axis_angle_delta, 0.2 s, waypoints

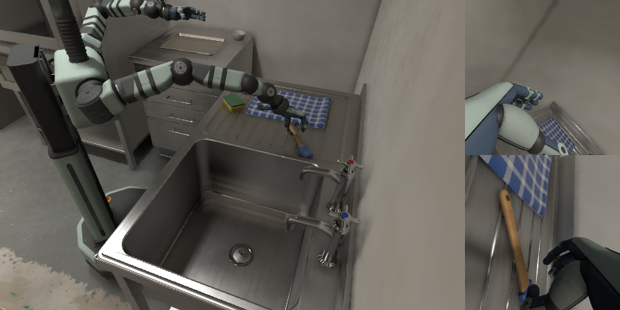R 709 -460 317, 1 -50 -86, 100 -4 4, 22, tips 13 15 90, 13 63 91, 5 37 63, -8 34 56. L 530 120 597, 26 -96 -6, -96 -26 5, 81, tips 13 10 103, 18 -89 104, 3 -89 105, -11 -90 102. Camera 128 -1158 995, 31 68 -66, 91 -41 0

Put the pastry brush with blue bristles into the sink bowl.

right position: 0.4 -0.3 -2.6; rotation: -0.05 -0.54 0.84 0.3; gripper: 2.2; thumb: 0.0 0.0 0.0; index: 0.0 -0.1 0.0; middle: 0.0 -0.1 0.0; ring: 0.1 0.0 0.0
left position: 0.1 -0.1 0.0
